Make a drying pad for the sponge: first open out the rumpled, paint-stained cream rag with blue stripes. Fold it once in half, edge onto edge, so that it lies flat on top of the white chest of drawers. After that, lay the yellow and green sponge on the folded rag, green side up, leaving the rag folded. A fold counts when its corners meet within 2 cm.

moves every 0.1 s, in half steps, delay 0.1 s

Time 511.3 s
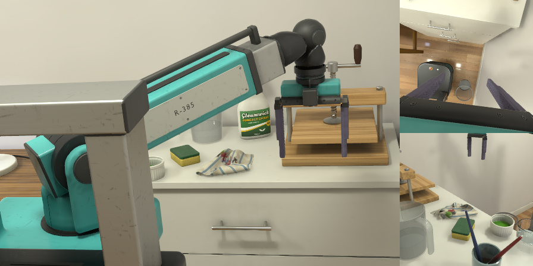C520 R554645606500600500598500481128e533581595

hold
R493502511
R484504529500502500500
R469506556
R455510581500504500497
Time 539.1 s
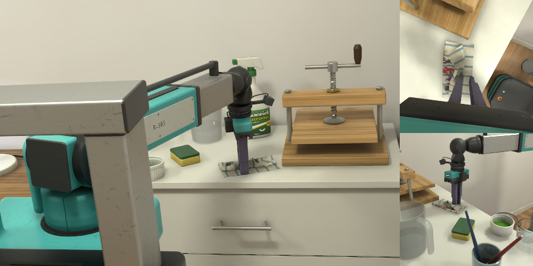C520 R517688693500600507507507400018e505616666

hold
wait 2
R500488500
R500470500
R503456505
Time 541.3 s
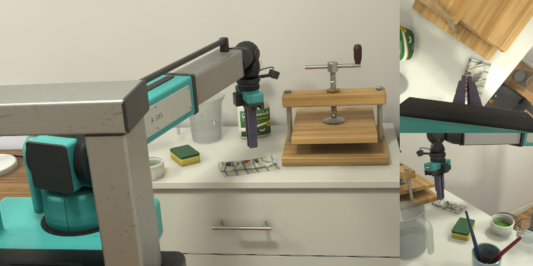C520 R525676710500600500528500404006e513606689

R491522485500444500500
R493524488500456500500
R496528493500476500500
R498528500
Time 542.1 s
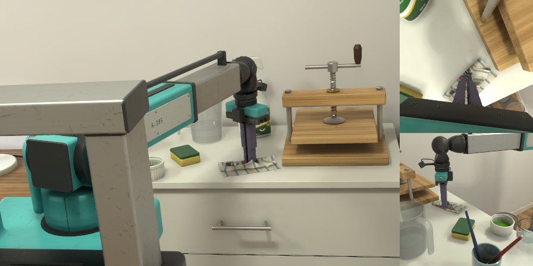C520 R523686708500600500567499425006e511615686

R499508506
hold
hold
hold
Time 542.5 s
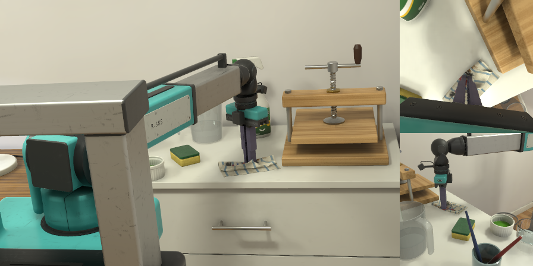C520 R523688709500600500567499425006e511617687

R506500491500500498520
R512500485500500498540
R517500482500500500540
R517502482500500500540
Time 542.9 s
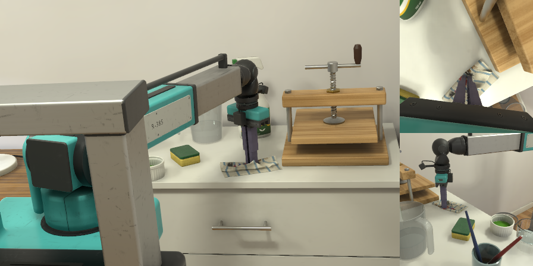C520 R524688707501600500567499425017e511616685

R517502482500500500540
R517500484498500500540
R517500484498500500523
R517502482500500500524
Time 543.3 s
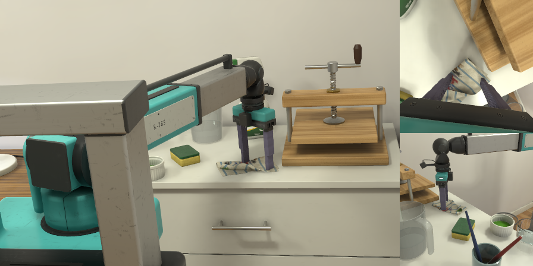C520 R528688703501600499567499425090e514616682

R517502482
R515502483
hold
R503500497
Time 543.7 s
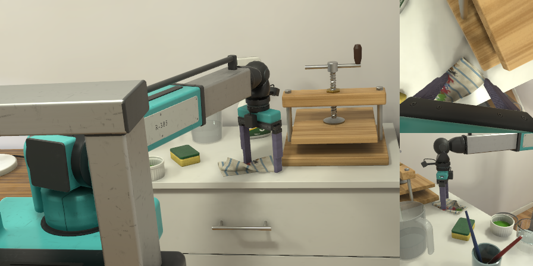C520 R531688699501600500566499425110e518616678

hold
hold
hold
hold
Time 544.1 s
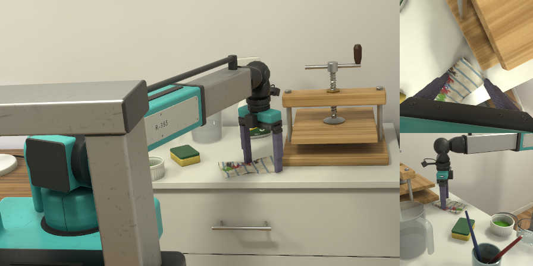C520 R531688699501600500567499425110e518616678

hold
R500482500
R500464498500502500490
R502464499500522500460
R503476497502544500460
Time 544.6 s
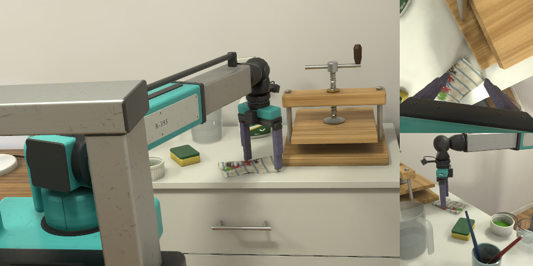C520 R531684699501600500566499425110e518613678

R505490495502560500460
R505498495501566502500
R505510497501558502478
R505520497502544500500
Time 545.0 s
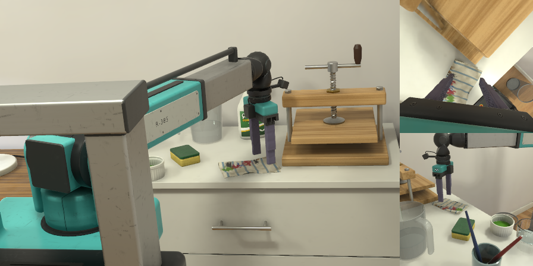C520 R532681698500600501531500405071e519611676

R502526499502526500500
R500528500
R500526500
R500518500
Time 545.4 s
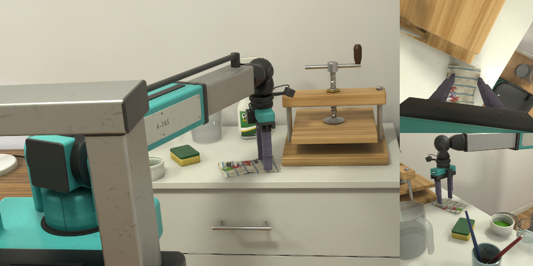C520 R533686698500600502510502400069e520615675

R500508500
hold
hold
R500506502500500500495
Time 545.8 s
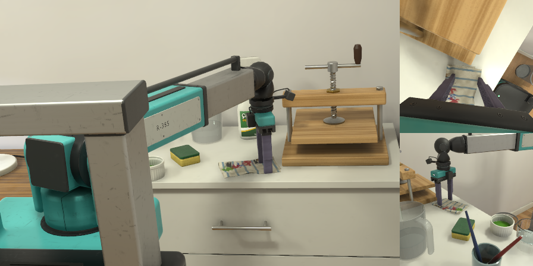C520 R533688698500600501510501401069e520617676

R499504504500500500490
R499504506502500500490
R500504506502498500496
R500504506
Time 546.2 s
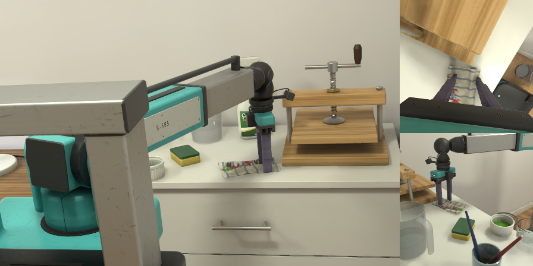C520 R533688698500600501510501400059e520617676

R499504506500500500491
R498504508500500500490
R499504506502500500496
R499504504
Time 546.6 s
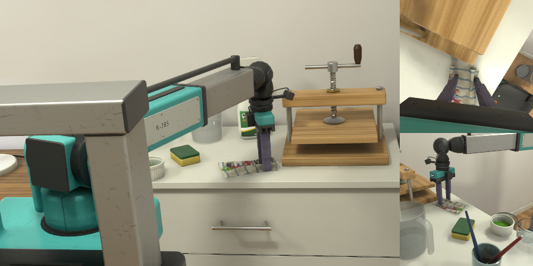C520 R533688699500600501510501401049e519617677

hold
hold
hold
hold
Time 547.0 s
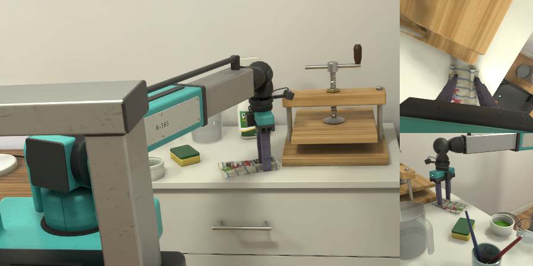C520 R533688700500600502510502401052e519617677

hold
R500486500500500500505
R496468499
R477462494500498500500
R455468489
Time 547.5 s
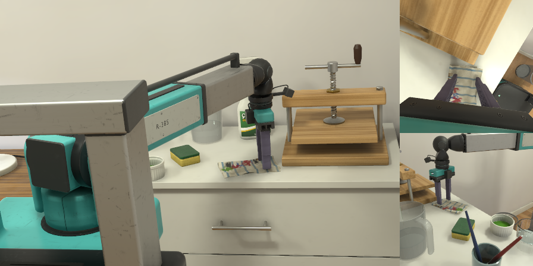C520 R533686700500600501510501401057e519614677

R440482485500498500500
R430494482500496500500
R428498482
R432502483500498500500
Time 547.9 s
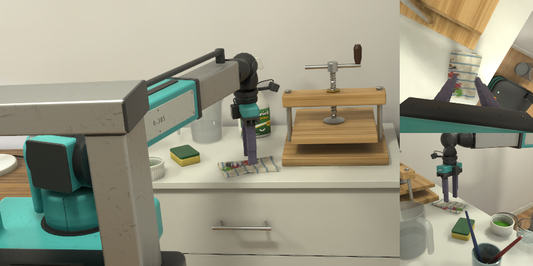C520 R521680696500600502512502401057e508610674

R448514487
R467526492500498502500
R484530496
R496528499
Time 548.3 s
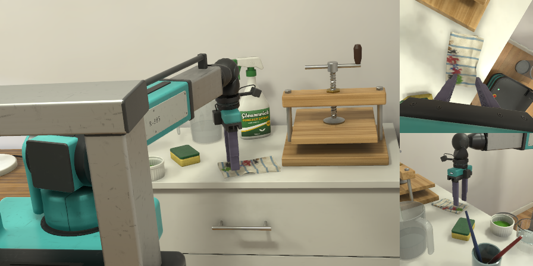C520 R509683693500600502513502401057e498612670

R500522500
R500516500
R500510500
hold
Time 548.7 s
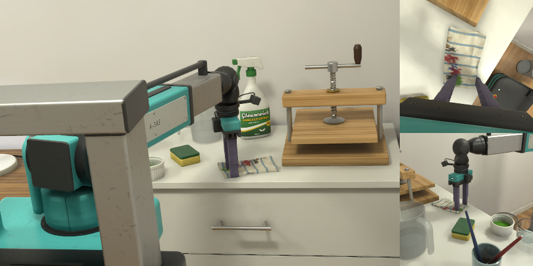C520 R509688693500600502514502401057e498616670

hold
R500504502502500500494
R501504504502500500490
R500504506
